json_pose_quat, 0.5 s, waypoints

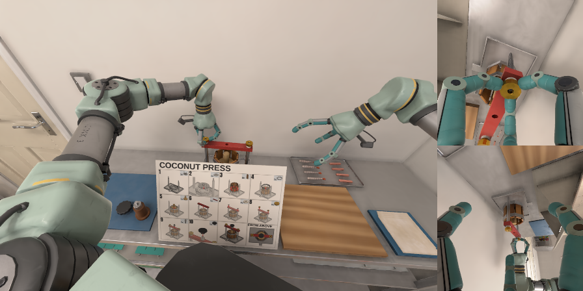R 629 -64 284, 0 56 -83, -86 42 28, 130, tips 0 -73 147, 63 36 147, -63 36 147. L 579 331 194, 0 0 -100, 36 93 0, 26, tips 0 22 132, 17 -11 132, -18 -10 131. Base. Head 26 40. Camera 105 38 641, 69 33 -65, 44 -90 0
{"right": {"position": [0.629, -0.064, 0.284], "rotation": [0.145, -0.477, 0.829, 0.254], "gripper": 0.130, "thumb": [0.000, -0.073, 0.147], "index": [0.063, 0.036, 0.147], "middle": [-0.063, 0.036, 0.147]}, "left": {"position": [0.579, 0.331, 0.194], "rotation": [0.000, -0.185, -0.983, 0.002], "gripper": 0.026, "thumb": [0.000, 0.022, 0.132], "index": [0.017, -0.011, 0.132], "middle": [-0.018, -0.010, 0.131]}, "base": [0.000, 0.000, 0.000], "head": [0.451, 0.700]}

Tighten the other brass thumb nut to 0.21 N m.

{"right": {"position": [0.630, -0.064, 0.284], "gripper": 0.129, "thumb": [0.000, -0.073, 0.146], "middle": [-0.063, 0.037, 0.147]}, "left": {"position": [0.579, 0.333, 0.194], "rotation": [0.003, -0.741, -0.672, 0.002], "gripper": 0.011, "thumb": [0.000, 0.016, 0.129], "index": [0.010, -0.004, 0.126], "middle": [-0.009, -0.005, 0.126]}}
